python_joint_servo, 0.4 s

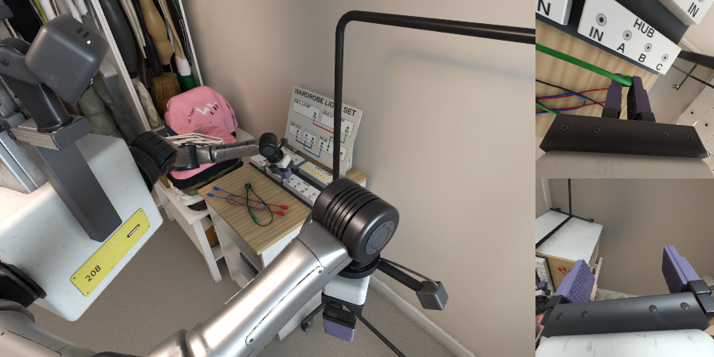R joints 97 4 -71 61 -94 110 -122, 603 13 496, 0 0 -100, 0 -100 0, 94. L joints -40 41 48 105 48 -77 58, 220 679 137, 25 22 -94, 96 -21 21, 12. Torso joints 530. Base. Camera 639 -239 937, -38 68 -63, 91 40 -12
right.servo_j([1.684, 0.066, -1.245, 1.063, -1.634, 1.917, -2.137])
right.gripper.move(0.094)
left.servo_j([-0.696, 0.709, 0.830, 1.836, 0.834, -1.339, 1.011])
left.gripper.move(0.012)
torso.move(0.530)
base.move(0.000, 0.000, 0.000)

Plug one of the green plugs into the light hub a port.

left.servo_j([-0.706, 0.763, 0.765, 1.815, 0.652, -1.220, 0.923])
left.gripper.move(0.000)
